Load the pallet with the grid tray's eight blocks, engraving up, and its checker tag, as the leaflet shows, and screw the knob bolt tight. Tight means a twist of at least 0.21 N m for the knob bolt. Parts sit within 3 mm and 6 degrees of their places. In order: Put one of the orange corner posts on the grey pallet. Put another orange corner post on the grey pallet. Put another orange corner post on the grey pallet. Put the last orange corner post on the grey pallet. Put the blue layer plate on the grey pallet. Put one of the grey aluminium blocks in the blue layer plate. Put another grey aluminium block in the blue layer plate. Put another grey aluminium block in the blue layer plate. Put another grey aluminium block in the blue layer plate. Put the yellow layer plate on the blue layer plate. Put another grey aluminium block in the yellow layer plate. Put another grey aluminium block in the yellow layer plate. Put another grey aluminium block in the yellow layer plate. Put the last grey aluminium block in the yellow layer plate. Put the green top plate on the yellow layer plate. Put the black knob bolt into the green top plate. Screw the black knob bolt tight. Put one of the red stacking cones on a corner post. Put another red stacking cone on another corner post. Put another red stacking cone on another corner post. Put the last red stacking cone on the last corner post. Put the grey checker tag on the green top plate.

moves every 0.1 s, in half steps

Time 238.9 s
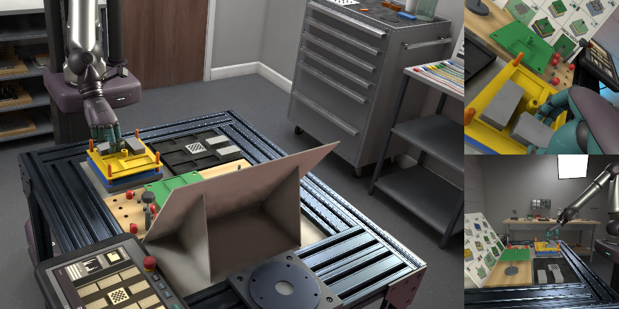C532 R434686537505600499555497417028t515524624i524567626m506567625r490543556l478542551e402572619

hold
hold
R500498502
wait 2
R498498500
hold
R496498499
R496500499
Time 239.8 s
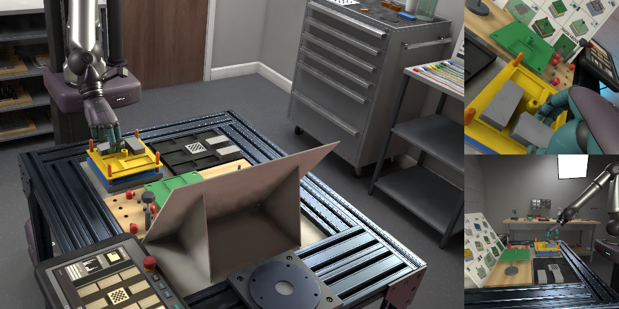C532 R434686537505600500555497417028t515524624i524567626m506567625r490543556l478542551e402572619

hold
R496502499
R498504498
hold
hold
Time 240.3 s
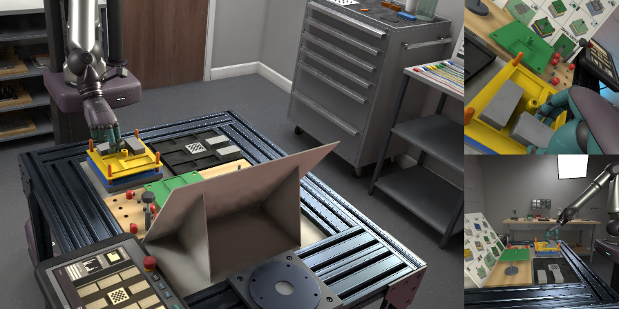C532 R433686537505600500555497417028t515524624i524567625m506567625r490543556l478542551e402572618

R498502500
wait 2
R498500500
R498496502
hold
R496496499t504528491i498485495
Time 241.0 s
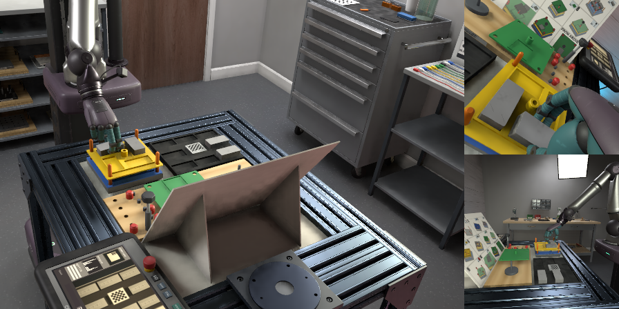C532 R433686537505600500555497417028t515524624i524567626m506567625r490543556l478542551e402572618

R496496499500502500500
hold
R498498500
R498502500
hold
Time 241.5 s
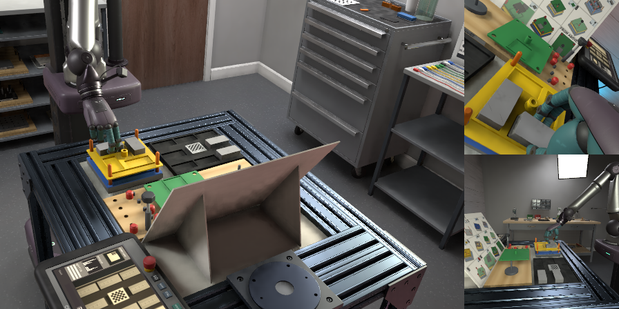C532 R433686536505600500555497416028t515524624i524567625m506567625r490543556l478542551e402572618

R498504502
hold
hold
hold
hold
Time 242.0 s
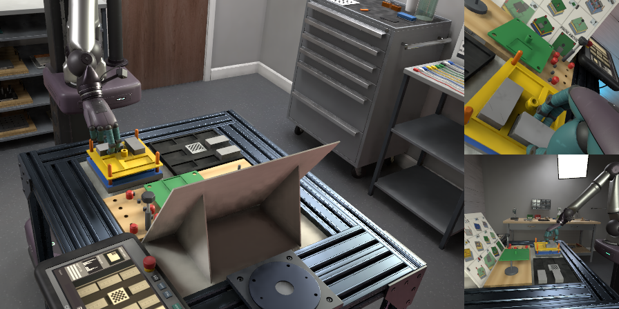C532 R433686536505600500555497416028t515524624i524567625m506567625r490543556l478542551e402572618

R500500502t501515497i499492498m500493498
Rt501500500i500499500m500499500
Rt500498500i500502500m500502500
R498500502t500496500i500504500m500504500
Rt500493500i500509500m500509500r500499502l500499501
